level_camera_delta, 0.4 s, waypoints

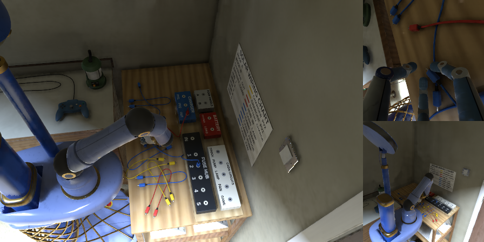R -128 1284 792, -41 73 54, 45 68 -58, 29, tips 0 -23 146, 19 12 147, -20 11 147. Base. Camera 2098, 3 83 56, 100 -4 0

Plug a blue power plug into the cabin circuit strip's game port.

R500510500500500500492t500504499i495496498m504498498 B500500500
